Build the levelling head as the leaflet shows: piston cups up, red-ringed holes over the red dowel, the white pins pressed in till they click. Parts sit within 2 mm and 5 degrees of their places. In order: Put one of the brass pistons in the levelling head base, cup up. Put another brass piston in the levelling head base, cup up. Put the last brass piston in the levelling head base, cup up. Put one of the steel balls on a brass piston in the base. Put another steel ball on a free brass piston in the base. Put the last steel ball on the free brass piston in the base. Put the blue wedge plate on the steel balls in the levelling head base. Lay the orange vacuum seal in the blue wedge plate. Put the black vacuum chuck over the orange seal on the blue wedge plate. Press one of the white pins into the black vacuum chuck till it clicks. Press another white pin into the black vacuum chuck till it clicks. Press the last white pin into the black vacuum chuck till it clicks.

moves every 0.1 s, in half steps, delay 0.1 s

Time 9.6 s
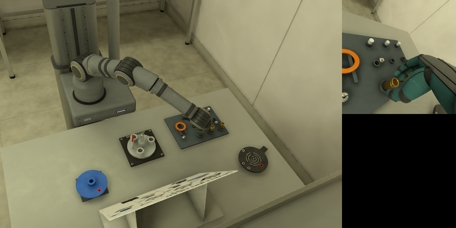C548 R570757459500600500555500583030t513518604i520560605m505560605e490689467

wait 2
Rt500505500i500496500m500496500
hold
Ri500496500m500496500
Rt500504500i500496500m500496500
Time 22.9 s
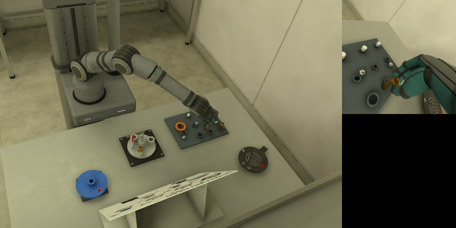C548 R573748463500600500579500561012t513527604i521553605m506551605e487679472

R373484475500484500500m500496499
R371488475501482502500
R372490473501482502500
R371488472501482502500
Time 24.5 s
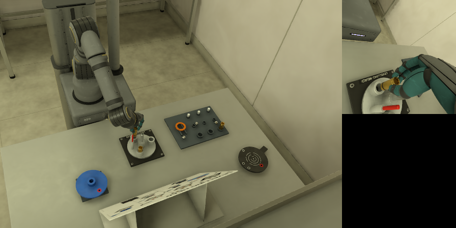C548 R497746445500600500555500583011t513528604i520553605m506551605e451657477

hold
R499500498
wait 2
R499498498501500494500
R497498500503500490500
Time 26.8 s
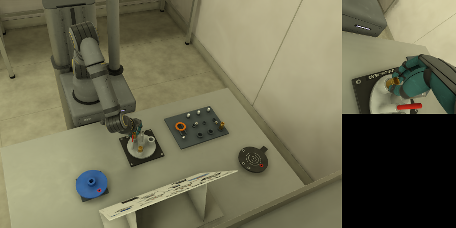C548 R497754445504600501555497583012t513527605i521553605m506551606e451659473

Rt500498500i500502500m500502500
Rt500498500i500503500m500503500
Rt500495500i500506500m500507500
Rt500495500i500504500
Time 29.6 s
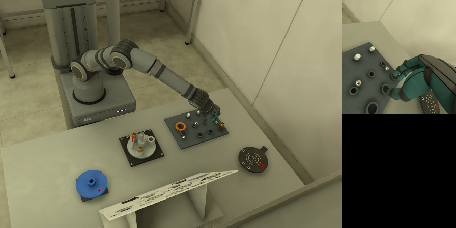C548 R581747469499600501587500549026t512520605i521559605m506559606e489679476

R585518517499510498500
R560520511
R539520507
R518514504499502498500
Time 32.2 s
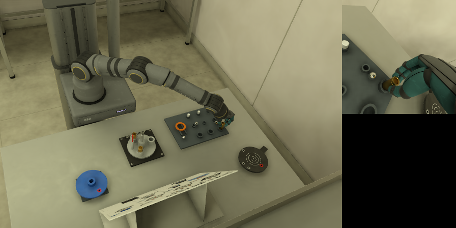C548 R595757471500600500590500545014t512526605i520553605m506551606e500696478

Rt501503499i500499499m500498499
Rt501508498i500497499m499498499
Rt501509498i499496499
Rt500507498
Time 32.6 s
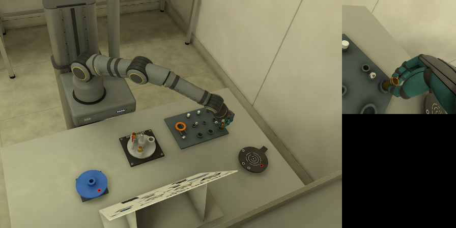C548 R595757471500600500590500545011t513527605i520553605m505548605e500696478

R500494500
R500484500i499495499
R496472498
R478462492500498500500
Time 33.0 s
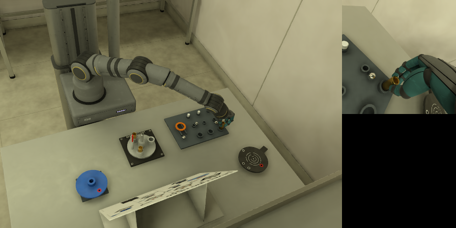C548 R595756471500600500590500544010t512528604i520553606m505548605e500696478

R456456483500496500500t501506499
R425464473500488500500
R399476465500482500500t502507498i499494498m500498499
R385488461501474502500
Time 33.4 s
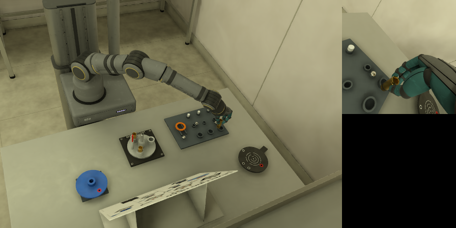C548 R587749468500600500588500548010t512528605i520553606m505548605e491683475

R382490460501470502500
R382492460501466502500e437454475
R382492460501464502500
R382492460501464502500
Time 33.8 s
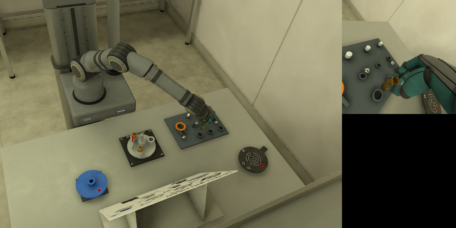C548 R566748461500600500577500563010t512528604i520552606m505548605e479673470

R382490460501464502500
R382490463501462502500
R382490466501462502500
R382492463501464502500
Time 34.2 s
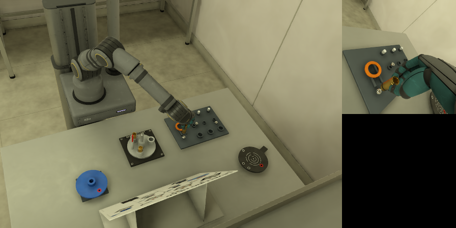C548 R545746454500600500561500579010t512528604i520552606m505548605e469668467

R384494459501468502500
R394496459501474502500
R409498465501480502500
R428500473501486502500
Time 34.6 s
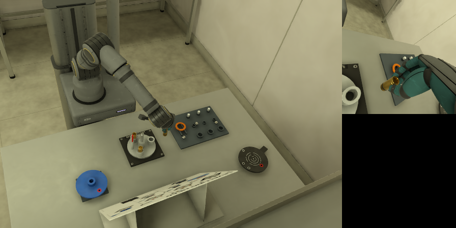C548 R528746448500600500547500588010t512528604i520552606m505548605e463665467

R447500481501490502500
R463504488
R475508491
R486506496498498501500
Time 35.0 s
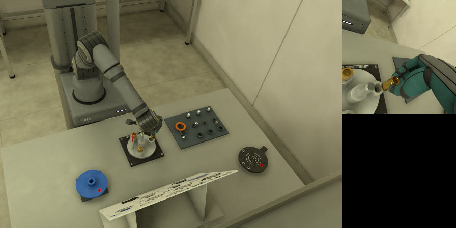C548 R516746444500600501541500591010t512528604i520552606m505548605e459664467

hold
R497500500
hold
hold
hold
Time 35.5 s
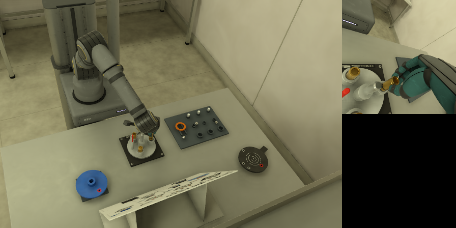C548 R515747444499600500540500592010t512528604i520552606m505548605e458664467

hold
R498498497505500496500
R496500495509500493500t500507498i499494498
R495502494513500490500
R498502494513500490500
R499502496514500492500
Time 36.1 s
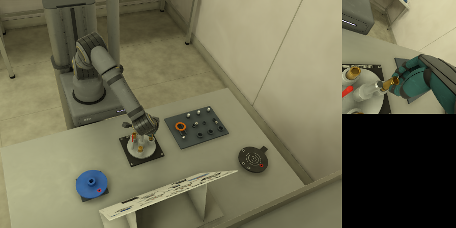C548 R515747443503600504540495592010t512528604i520552605m505548605e458665465

R498502497514500492500
R499504498
R499508498505500496500
R500512500
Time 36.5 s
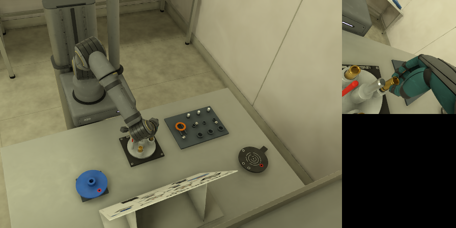C548 R515748443508599512539486591010t511528604i520552605m505548605e457667462

R500514500
R500516500
R499520498
R499522498
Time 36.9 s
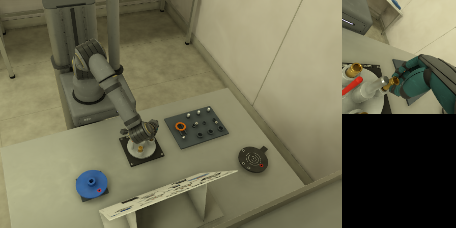C548 R515750443508599513539485591010t511528604i520552605m505548605e458668461

R499520498t502507498
R499514498
R498510497
R498506497
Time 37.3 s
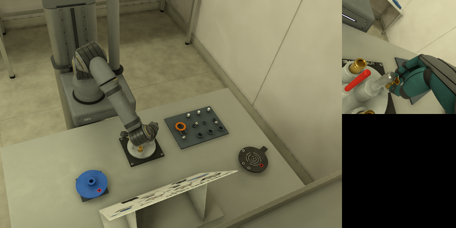C548 R515754443508599513539485591009t511528604i520553605m505548605e458670459

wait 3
Rt501503499i499497499m500499499
Rt500499500i500499500m500499500
Ri500501500m500501500
Rt500498500i500501500m500502500
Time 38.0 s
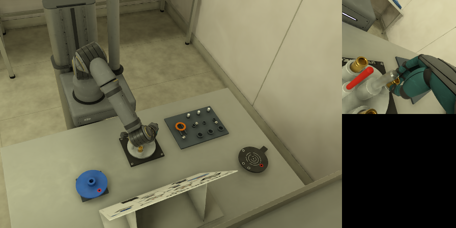C548 R515755443508599513539485591013t511527604i520555606m505550606e458670459

Rt500498500i500502500m500502500
Rt500497500i500502500m500503500
Rt501494500i500506499m500509499
Ri500504499m500510499
Ri500502500m500507500
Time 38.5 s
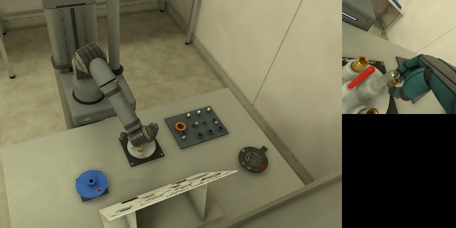C548 R515755443508599513539485591023t512522604i520560605m505557605e458670459

Ri500499500m500502500
R500492500
R501478502m500499500
R516466510500502500500
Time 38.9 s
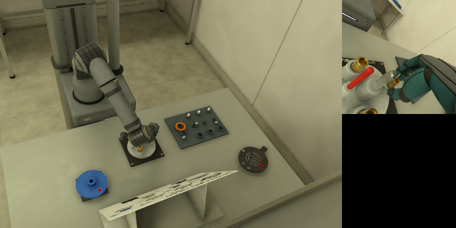C548 R515754443508599513539485591026t512521604i520559605m505560605e458670459

R539464523498506501500
R568472538498512501500e525490526
R593488547497518502500
R606500551498526504500
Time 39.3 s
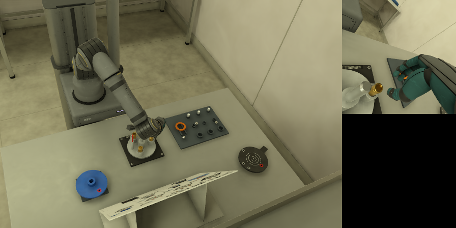C548 R523749447508599511544486589026t512521604i520559605m505559605e460668462

R613508553497532505500
R616508557497536505500
R617506555495538507500
R617504555494540505500
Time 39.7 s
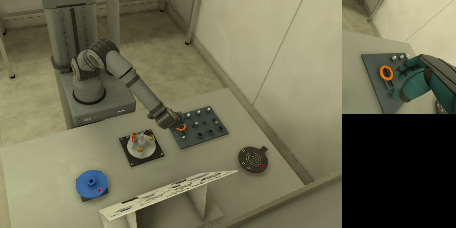C548 R544750457505600508560490579026t512521604i520559605m505559605e467669465

R617504558494540505500
R617502561495538504500
R618500560495538504500
R619500557495536504500
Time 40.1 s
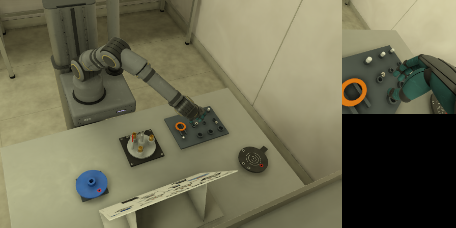C548 R565751468502600504578496563026t512521604i520559605m505559605e477671470

R615504555495532504500
R600514549497526502500
R579524539496518501500
R554532526497512500500
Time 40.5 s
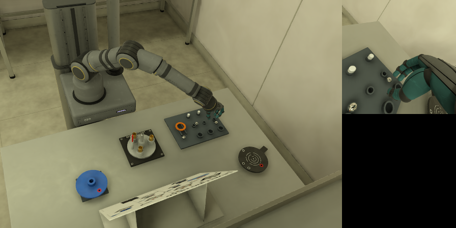C548 R584752477500600502588500548026t512521604i520559605m505559605e490679478

R531534514
R514528504
hold
hold
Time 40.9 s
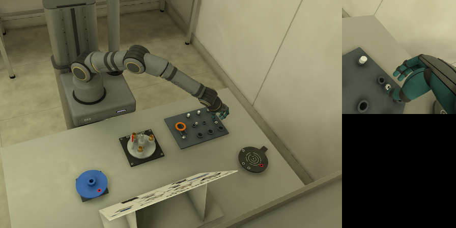C548 R590758480500600501590500544026t512521604i520559605m505559605e496686481

hold
hold
R499510496t501499500
R498520494
R497526492
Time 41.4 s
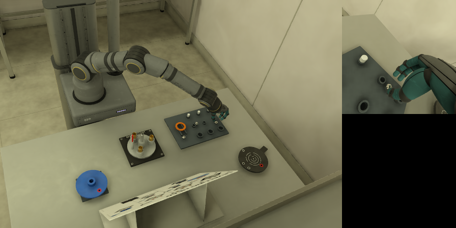C548 R590759480500600500590500544026t513520604i520559605m505559605e496686481

R498524494
R499520496
R500512497
R499506498
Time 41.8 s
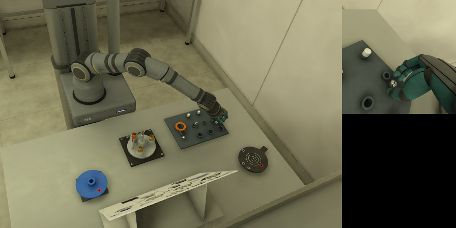C548 R590764479500600500590500544027t513520604i520559605m505559605e497688480

hold
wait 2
Rt500501500i500498500m500498500
Rt500503500i500495500m500495500
hold
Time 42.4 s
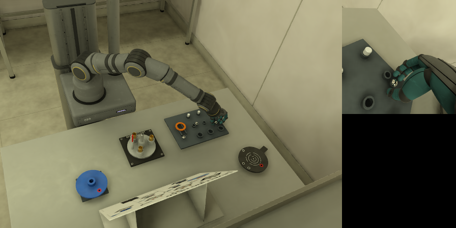C548 R590764479500600500590500544026t513520604i520558605m505559605e497689480

Rt500503500i500495500m500495500
Rt500503501i500495500m500495500
Ri500495500m500495500
Rt499503500i500495500m500495500
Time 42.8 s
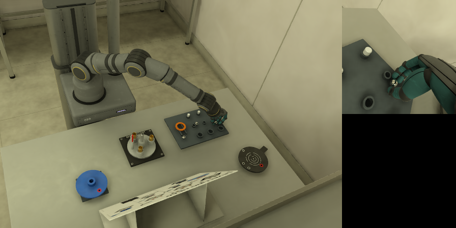C548 R590764479500600500590500544017t513523604i520553605m505553605e497689480

Rt499505500i500495500m500495500
Rt500506500i500495500m500495500
Rt500501500i499499500m501500500
Rt501506498i499497499m500498499
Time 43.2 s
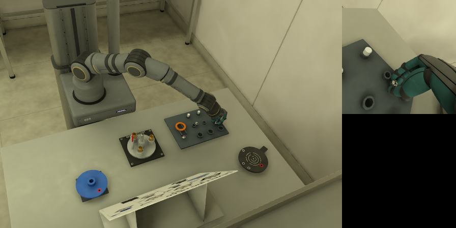C548 R590764479500600500590500544010t512525605i521548606m505548606e497688480

Rt501510496i498496497m500496497
Rt501513496i499494498m499495497
hold
Ri499493498m500494498
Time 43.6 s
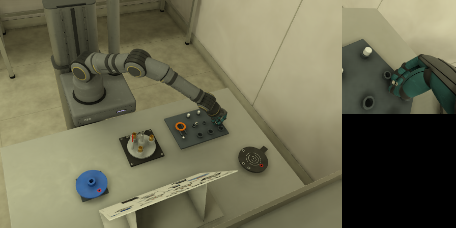C548 R590764479500600500590500544009t513526604i520548605m505548605e497689480

hold
R499496498
R497486500
R492476496
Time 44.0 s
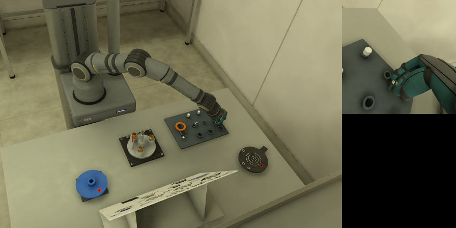C548 R590764479500600500590500544008t513527604i521548606m506548605e497688480

R471472482500498500500
R447472465500496500500
R423474451500492500500e450444476
R407474443501490502500
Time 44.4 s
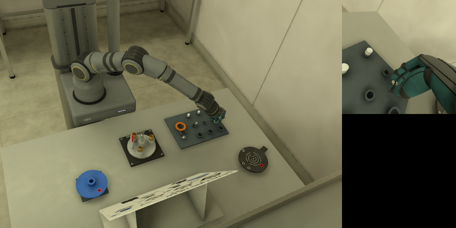C548 R584759475500600500589500546008t513527604i521548606m506548605e491681477

R396476439501488502500
R394478436501488502500
R392480435500486500500
R392482435500486500500
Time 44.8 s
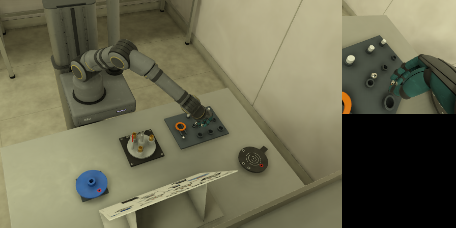C548 R566755465500600500586500552008t513527604i521548606m506548605e479672471

R391482436501484502500
R389482437501484502500
R389486437501484502500
R389490437501484502500
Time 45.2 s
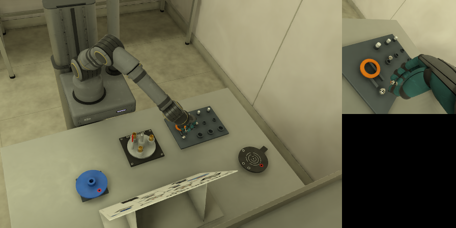C548 R547752453501600500580499559008t513527604i521548606m506548605e467666468

R389490437501484502500
R391486436501484502500t502512497m499494497
R391484436501484502500
R392484437501486502500
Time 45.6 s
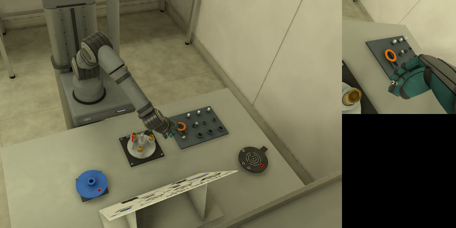C548 R528750442500600501575499567008t513527605i521548606m505548605e459664467

R400486444501490502500e473494498
R412488450500492500500
R431492460498494501500
R448498470
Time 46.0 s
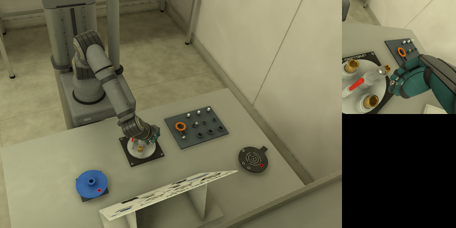C548 R511748432501600501570499571008t513527605i521548606m505548605e454663466

R467504480501496502500
R477508487501498502500
R488508494
hold
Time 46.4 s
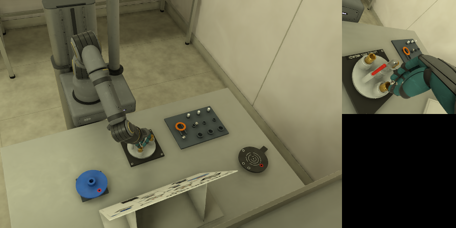C548 R505748429500600501569500573008t513527605i521548606m505548605e453664465

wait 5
R500500500
hold
hold
R501500502
R500500503
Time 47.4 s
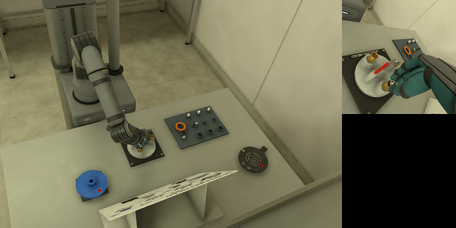C548 R504749429500600501569500572008t513527605i521548606m505548605e453664465

R500504503
R501508502
R502510499
R502508499
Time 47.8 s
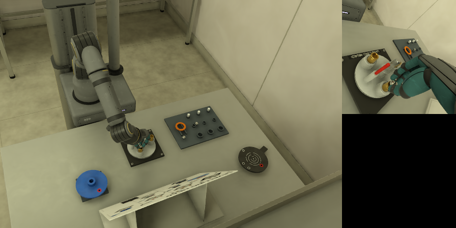C548 R505750429500600501569500572008t513527605i521548606m505548605e453664465

hold
hold
hold
Rt500506498i499497499m500497499
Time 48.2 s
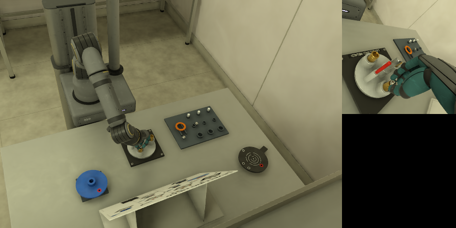C548 R505751429500600501569500573008t513527605i521548606m505547605e454664465

Rt500501500i500499500m500499500
Rt500499500i500501500m500501500
Rt500499500i500502500m500502500
Rt500498500i500503500m500503500
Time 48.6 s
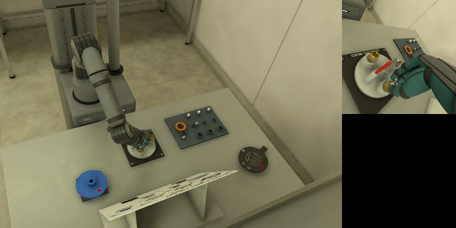C548 R505751429500600501569500572011t513525605i521549606m505548605e454664465

Rt500498500i500503500m500503500
Rt500493500i500509500m500509500
Rt500495500i499508500
Rt500498500
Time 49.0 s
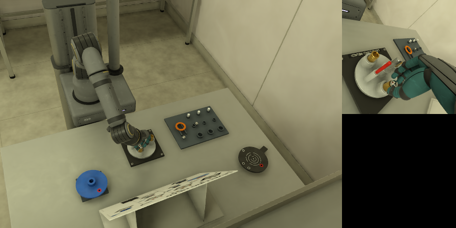C548 R505751429500600501569500572021t513521605i521554606m505554605e454664465

hold
Rm501500500
hold
R500492500
R500480500
